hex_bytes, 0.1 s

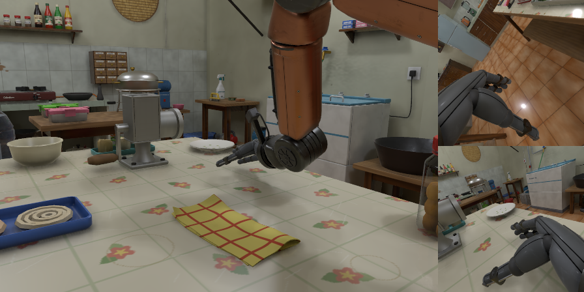R 25 193 771, -83 41 37, 40 -2 92, 81, tips 13 -11 103, 18 89 104, 3 89 106, -10 90 103. L -58 80 -228, 0 100 0, 82 0 57, 81, tips 13 10 103, 18 -89 104, 3 -89 105, -11 -90 102. Camera 232, 0 21 98, 100 -1 0

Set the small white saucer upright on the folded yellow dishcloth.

8908B285C81B7B97AC000800800800800800800800800800800800800800800800800800800000800800800800800800800800800800800800
